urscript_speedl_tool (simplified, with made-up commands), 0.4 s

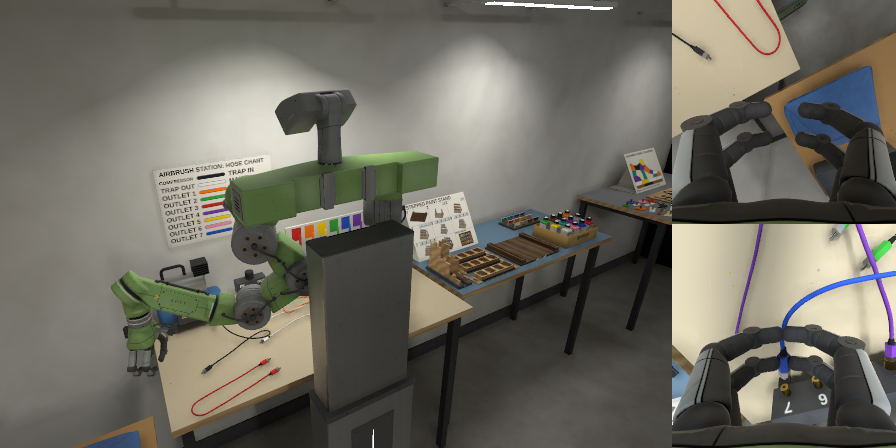R 193 897 1573, 0 100 -1, -99 -1 -16, 0, tips 18 -7 130, 18 6 130, -18 11 129, -18 -12 129. L -531 781 866, 0 100 0, 0 0 -100, 25, tips 19 21 130, 18 -20 131, -18 -20 130, -18 21 131. Base. Camera 982, -1 39 92, 100 3 0

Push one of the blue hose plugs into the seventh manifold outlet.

right: speedl(in_tool([-0.096, -0.067, 0.085, -0.01, -0.01, -0.73]), a=5)
right: rq_move(255)
right: set_thumb([0.000, 0.000, 0.000])
right: set_index([0.000, 0.000, 0.000])
right: set_middle([0.000, 0.000, 0.000])
right: set_ring([0.000, 0.000, 0.000])
left: speedl(in_tool([0.002, -0.001, -0.001, 0.00, 0.00, 0.00]), a=5)
left: rq_move(203)
left: set_thumb([0.000, 0.000, 0.000])
left: set_index([0.000, 0.000, 0.000])
left: set_middle([0.000, 0.000, 0.000])
left: set_ring([0.000, 0.000, 0.000])
set_base([0.000, 0.000, 0.000])
